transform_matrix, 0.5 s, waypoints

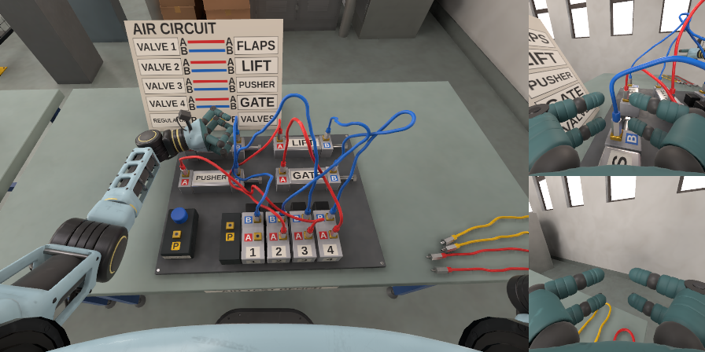R 278 -621 998, 48 -87 0, -87 -48 0, 26, tips 18 -21 109, 19 21 109, -19 21 109, -19 -21 109. L 587 73 928, 25 -97 7, -97 -25 -2, 26, tips 19 21 109, 19 -21 109, -19 -22 109, -19 21 109. Base. Head 0 57. Camera 122 -1 1411, 54 0 -84, 0 -100 0
right matrix: 0.005 -0.875 0.484 0.278 0.001 -0.484 -0.875 -0.621 1.000 0.004 -0.002 0.998; gripper: 0.026; thumb: 0.018 -0.021 0.109; index: 0.019 0.021 0.109; middle: -0.019 0.021 0.109; ring: -0.019 -0.021 0.109
left matrix: -0.038 -0.969 0.246 0.587 0.060 -0.248 -0.967 0.073 0.998 -0.022 0.067 0.928; gripper: 0.026; thumb: 0.019 0.021 0.109; index: 0.019 -0.021 0.109; middle: -0.019 -0.022 0.109; ring: -0.019 0.021 0.109
base: 0.000 0.000 0.000
head: 0.000 0.997

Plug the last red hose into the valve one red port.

right matrix: 0.004 -0.875 0.484 0.277 0.001 -0.484 -0.875 -0.620 1.000 0.004 -0.001 0.998; gripper: 0.027; index: 0.019 0.022 0.109; middle: -0.019 0.022 0.109
left matrix: -0.031 -0.953 0.301 0.558 0.049 -0.302 -0.952 0.231 0.998 -0.015 0.056 1.031; thumb: 0.019 0.020 0.109; index: 0.019 -0.022 0.109; ring: -0.019 0.022 0.109
head: -0.002 0.996
